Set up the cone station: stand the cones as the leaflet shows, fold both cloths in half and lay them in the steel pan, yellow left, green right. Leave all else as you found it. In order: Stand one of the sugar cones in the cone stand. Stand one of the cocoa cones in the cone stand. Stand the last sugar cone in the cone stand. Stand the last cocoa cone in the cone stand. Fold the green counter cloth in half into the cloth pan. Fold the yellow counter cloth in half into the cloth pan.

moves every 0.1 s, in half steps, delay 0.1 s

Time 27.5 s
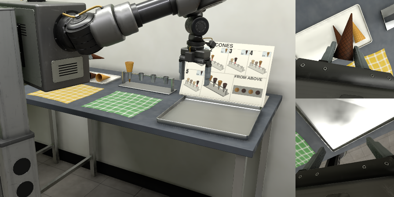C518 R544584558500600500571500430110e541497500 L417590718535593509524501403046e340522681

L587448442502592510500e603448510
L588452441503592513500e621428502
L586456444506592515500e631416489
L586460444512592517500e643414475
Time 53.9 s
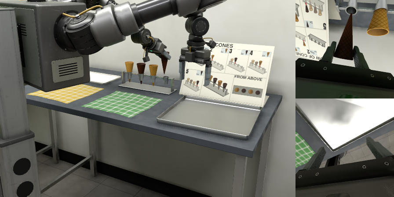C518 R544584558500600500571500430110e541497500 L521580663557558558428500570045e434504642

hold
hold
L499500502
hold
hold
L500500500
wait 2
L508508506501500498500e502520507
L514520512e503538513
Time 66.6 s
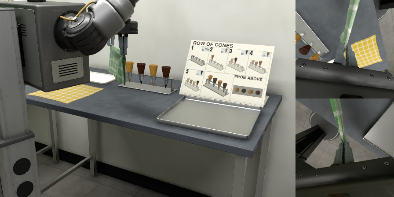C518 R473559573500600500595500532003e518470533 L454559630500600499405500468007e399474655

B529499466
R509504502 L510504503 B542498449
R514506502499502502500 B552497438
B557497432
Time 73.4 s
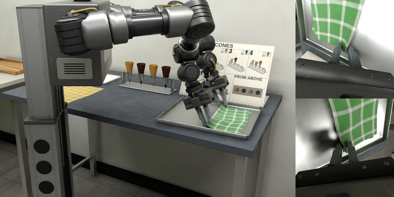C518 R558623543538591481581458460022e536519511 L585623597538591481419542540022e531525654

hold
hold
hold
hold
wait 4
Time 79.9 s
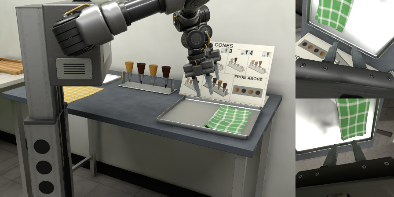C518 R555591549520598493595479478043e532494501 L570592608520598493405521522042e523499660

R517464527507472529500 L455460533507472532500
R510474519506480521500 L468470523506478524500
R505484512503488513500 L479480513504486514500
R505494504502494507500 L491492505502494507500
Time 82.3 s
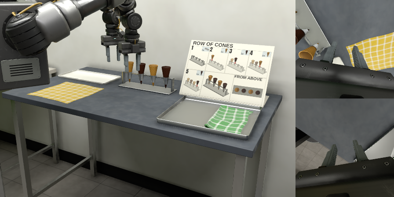C518 R473583604501600500588499548043e475493546 L444584657501600500413501451042e385495674

L508502499 B471499530
R507502498 B483499519
B494499509
R510504500 L510504500499502502500 B499499513
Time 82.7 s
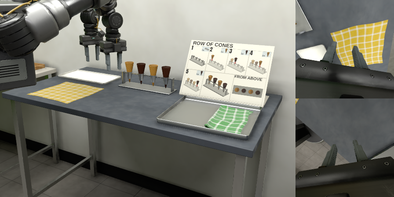C518 R459583606501600500584499555043e467493548 L426584657501600500417501445042e370495671

B501499528
R499502502 L497500503 B501499546
R489498504 B500499559
B500499568
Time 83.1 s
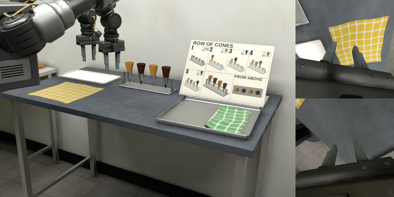C518 R453584616500600500579500562043e465493561 L416584664500600500421500438042e354495672

L494500501500498500500 B500499572
R503500500 B500499572
B500499569
B501499561
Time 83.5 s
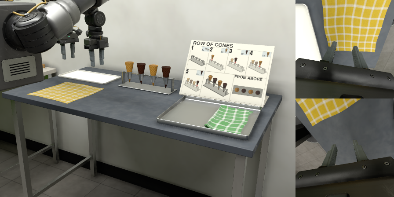C518 R432584635500600500564500577043e455493584 L386584674500600500436500423042e324495669

B501499551
L501500498 B500499538
R504500498 L504500498 B500499521
L507498498
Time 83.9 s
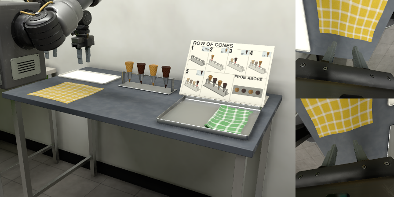C518 R417584645500600500553500585043e448493595 L366584677500600500447500415042e308495665

R508500496 L510498498500502500500
L506500499
hold
hold
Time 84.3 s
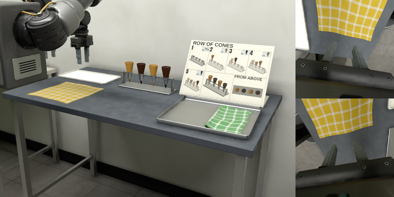C518 R418584645500600500553500585043e449493595 L367584677500600500447500415042e309495665

hold
hold
R501500498
hold
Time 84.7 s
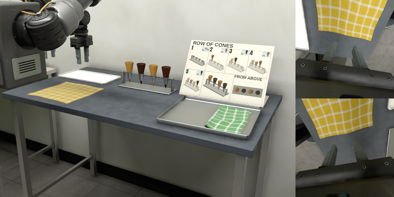C518 R417584645500600500553500585043e449493595 L366584677500600500447500415042e309495665

hold
hold
R500510500 L498510499 B500500500
R501526498 L500526497
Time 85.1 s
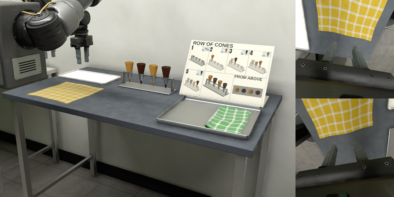C518 R417584645500600500553500585043e449494595 L366584677500600500447500415042e309495665

R500552497500498500500 L498552496500498500500
R498576499 L495574496
R497602500500496500500 L492602494500496500500
R497618500500496500500 L494618492500496500500e512570517
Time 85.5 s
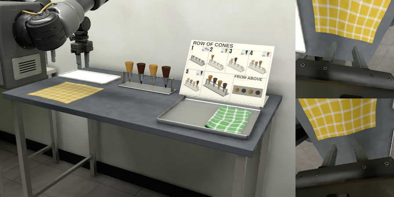C518 R417596645500600500552500585043e450503599 L366596676500600500448500415042e310504668

R498622499500496500500 L494620492
R500610497e492572516 L497610495502498501500
R501586498 L498586496
R498562499 L500562497
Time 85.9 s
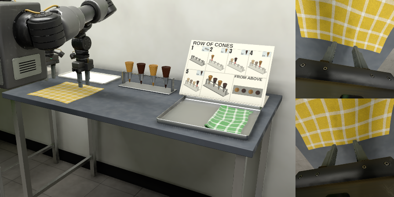C518 R417619645500600499550500586043e448518602 L364619675499600500450499414042e313518671

R500540500 L501538498
R500524500 L500524500
R501512498 L500512500
hold
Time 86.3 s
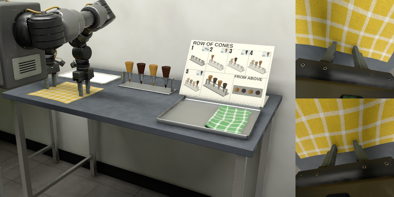C518 R417626645500600500550500586043e448523603 L364626675500600500450500414042e314522671

hold
R500504500500500500490 L500504500498500499490
R500504500500500500490 L500504500498502499490
R500506500500500500490 L500504500500500500490
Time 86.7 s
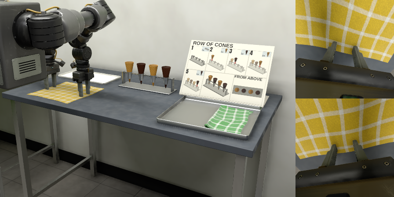C518 R417626644500600500550500586033e448523603 L364626675500600500449500414033e314523671

R502506501500500500490 L500504500500500500490
R502504501500500500490 L500504500500500500490
R502504501500502500490 L500504500500500500490
R502506501500500500490 L500504500500500500490
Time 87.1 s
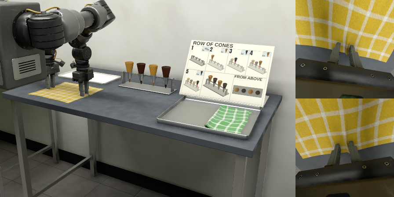C518 R416626644500600500550500586024e448523603 L364626675500600501450500414023e314523671

R502504501500500500490 L502504501500500500490
R502504501500500500493 L502504501497500500493
R503506503500502500493 L500504500497500500493
L498508499
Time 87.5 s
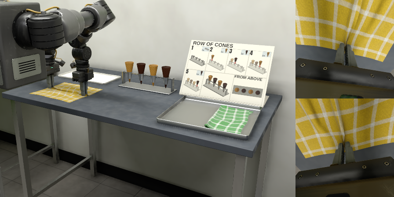C518 R416626644500600500551500586005e448523603 L365626675500600500450500414005e314522671

R503504500500500500495 L498508499500502500500
hold
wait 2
R502502501 L498504499
R502490501 L498494499
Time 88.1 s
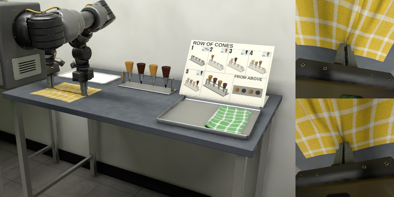C518 R416626644500600500551500586002e448523603 L365626675501600501449501414005e313522671

R502472501 L500476497
R502442501 L500444497499498502495
R498416499 L501416498e489440494
R500396497 L500394500500500500500e485424490
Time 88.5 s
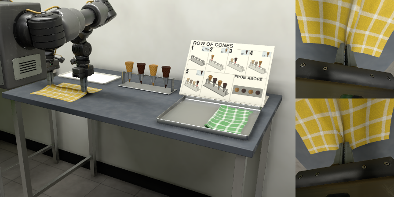C518 R417617645500600500551500586002e449516602 L365617675500600500450500414003e312516670

R500384497 L500384500e483420486
R505382497 L506382499500502500500e486422483
R512384489499506502500 L517384498500506500500e502426478
R532402464499518502500 L551402495499518502500e540436476
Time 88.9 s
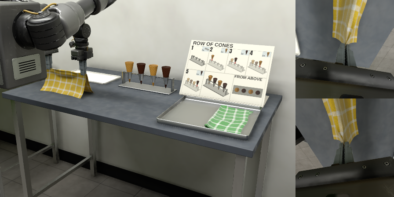C518 R417593644500600500552500586002e451500597 L366593675501600500448501415003e309500667

R555424439500530500500 L589424490499530502500
R574454421498538499500e584462440 L622454484502538501500
R580476413497544500500e588476435 L640474481502542501500
R577488413497546500500e589490434 L644486480500546500500
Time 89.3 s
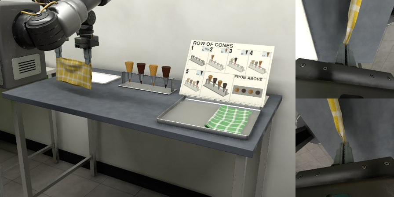C518 R430582630500600500570500571002e466491585 L387582672500600500429500429003e329494661

R572490417499546502500e584494430 L643488478498546499500
R567490423499544502500 L639488477501544498500
R558492431497540500500 L627490476501538498500
R544492451498530499500 L596492481501530498500
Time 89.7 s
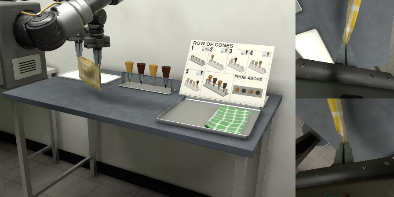C518 R443580614499600500588500547002e482490571 L414580667499600499412499453003e357495648

R527496468498518499500 L561496489501520498500
R510498488500510500500 L527500496
L504500501
L499500502
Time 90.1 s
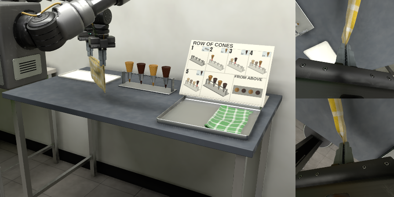C518 R446579610500600500592500539002e485490567 L423579665500600500408500461003e365497642

R498500499
hold
B501500497
B504500490
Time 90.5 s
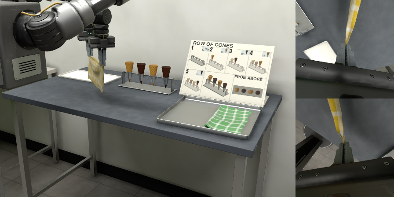C518 R447579610500600500592500539002e485490566 L423579665500600500408500461003e365497642

B509500480
L502500501500502500500 B514500469
R506502499 L506502499 B519499459
B523499448
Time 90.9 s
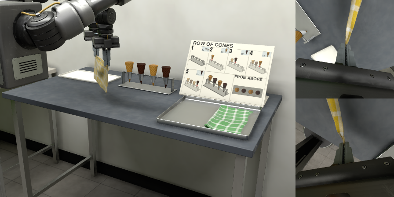C518 R455579606500600500595500531002e491490559 L437579663500600500405500470003e377497645

B527499441
B530498434
R501500498 L501500498 B533498427
B535498422
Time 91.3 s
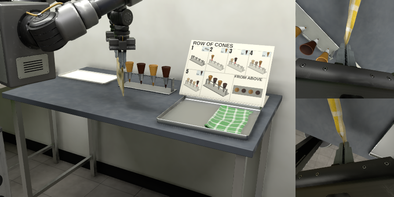C518 R475579595500600500599500512002e501490542 L468579654500600500401500489003e406497648

B536498420
B536497415
B536497416
B536497419
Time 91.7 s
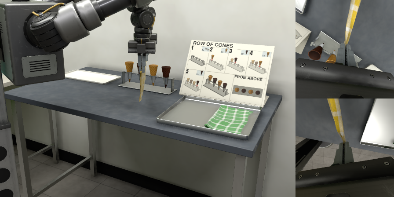C518 R496580575500600500599500488002e508490518 L504580635500600500401500513003e441497643

B534497424
B532498428
L499498502 B529498434
B525498442
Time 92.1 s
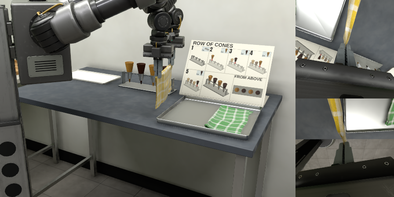C518 R511580555500600500595501467002e510490496 L530580612500600500406500533003e471497633

R497498500 B521498450
B517499461
R497498503 B513499471
L496498505 B508499481
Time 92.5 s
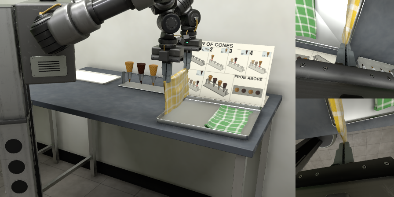C518 R517580542500600501590501456002e509490484 L543579596500600500410500544003e487497624

L498498506
R497498503 L496498505
hold
hold
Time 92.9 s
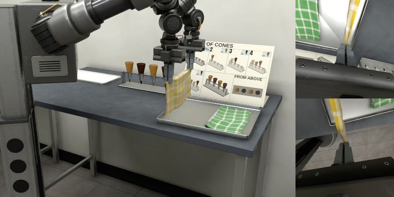C518 R517579541500600500589500455002e509490483 L544579595500600500411500545003e488497624

hold
hold
hold
hold
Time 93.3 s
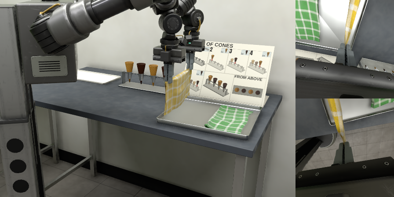C518 R517579541500600500589500455003e509490483 L544579595500600500411500545003e488497624

hold
R510502500498500496500 L510502500500498497500
R524506502496498492500 L524506502498498493500
R549514507493498486500e499486538 L549514507494498485500
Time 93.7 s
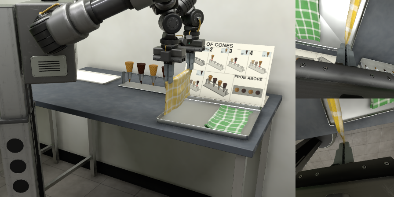C518 R519580541502600499590498456002e509490484 L546580595502600499410502545003e489498623

R569518511489500478500e499482554 L571518512489500478500
R588522513486502473500e503492565 L588524513486500473500
R598524514486502470500e509510567 L598526514484500469500
R603526513486500467500e511520569 L603528513486500467500
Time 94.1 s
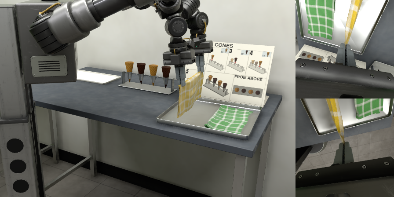C518 R535584543518598491588480456003e510489496 L562584597518598491412520543003e491505626

R601528513486500467500e511526569 L602528515486500467500
R575538516487500471500e511534569 L577538517487500471500
R545546521489500475500 L545548524489500475500
R500552526 L502552525
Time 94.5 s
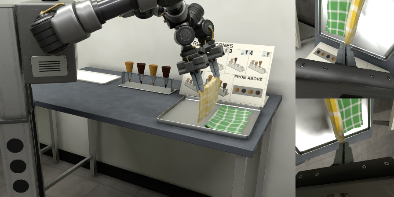C518 R551592546535592482582461459003e513496509 L577592600535592483418539541003e493515632

R468552526 L471550525495500493500
R452550523500500497500 L454550521
R451552522 L449550520
R451550522500500500500 L451550522
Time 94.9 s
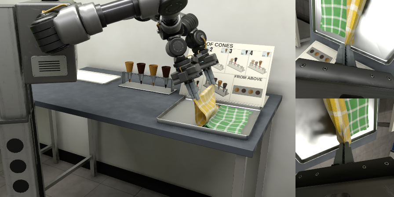C518 R544602551538590481581457460003e514503516 L570602604538591481419542540003e492517646

R451552524 L451552524
R451552524e499532538 L451552524
R452552523e496534546 L452552523
R452550520 L452552523
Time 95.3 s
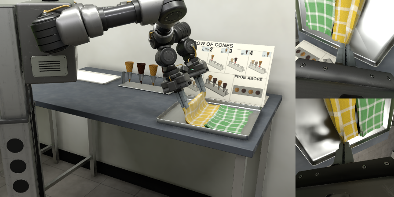C518 R534612556538591481581458460003e514509524 L561612609538591481419542540003e490521656

R451550522 L452550523e488516537
R454542521 L454542521e487510534
R456534521 L458532520e486510535
R466518516 L464518515
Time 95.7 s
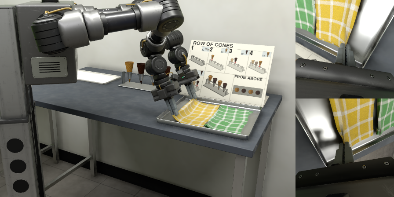C518 R525621560538591481581458460003e513517532 L552621614538591481419542540003e487524663

R473512511500500500520 L471512513500500500519
R485506506 L484506507
hold
hold
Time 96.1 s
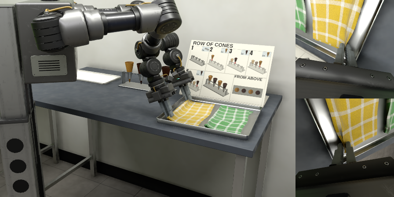C518 R521622562538591481581458460022e512518535 L548622616538591481419542540020e486525667

hold
hold
L500500500
hold
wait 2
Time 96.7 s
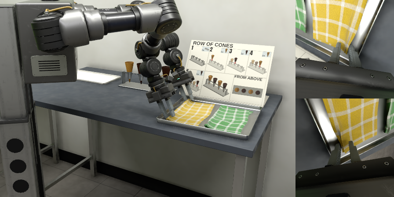C518 R522622562538591481581458460023e512518535 L548622615538591481419542540022e486525667

R493488502 L493488502
R485474506 L485474506
R477448512 L478446511501500498500
R474422512500500500510e482428509 L473422511502500501511
R471392507502500507500e477388486 L471392507505500507500
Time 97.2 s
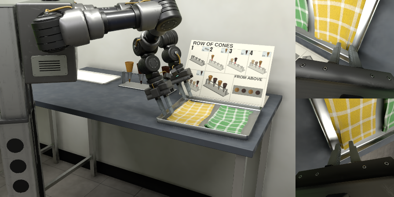C518 R519616563538591481581458460023e510511536 L545615617538590481419543540022e483518671

R470376499507500516538e473364457 L470376499507500516539e486396486
R465382486514500530500e489382407 L466380485514500530500
R461396475520500542539e501414371 L461396475520500542534
R462414471520500545500 L461416472523500545500
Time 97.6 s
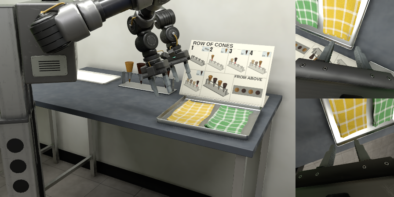C518 R512593563526596487586471458064e507488521 L538593617526596487414529542067e482499663

R468430476519500539517 L468430476519500539513
R475452487513500529500 L476450485514500530500
R483468496507500519500 L482468493507500519500
hold
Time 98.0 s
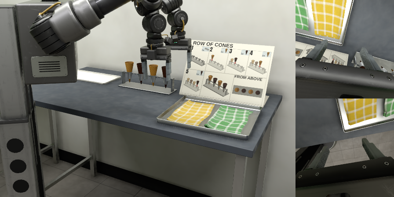C518 R506580558503600499590497456088e507484503 L533580612503600499410503544088e483490649

R497494500502500504500 L497496500502500504500
L500500500
hold
hold
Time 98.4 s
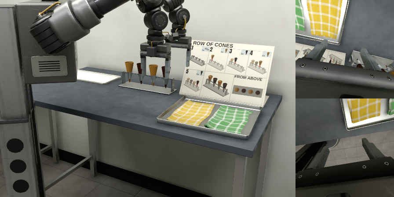C518 R505579559500600500590500456088e507484502 L532579612500600500410500544088e484490647

hold
hold
R499502502 L499500502
hold
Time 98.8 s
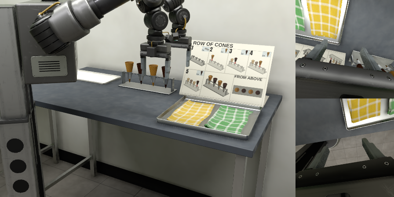C518 R505579558500600500590500456088e508484502 L532579612500600500410500544088e484490647

hold
hold
hold
hold
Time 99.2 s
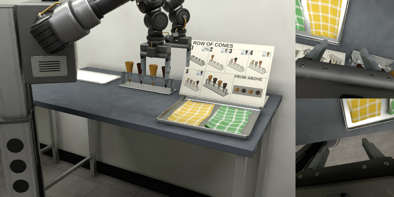C518 R505579558500600500590500456088e508484502 L532579612500600501410500544088e484490647

hold
hold
hold
hold
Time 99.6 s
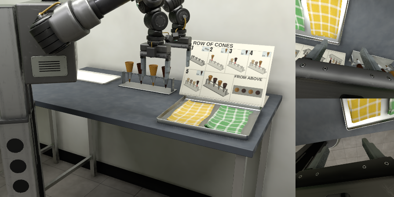C518 R505579559500600500590500456088e508484502 L532579612500600501410500544088e484490647

hold
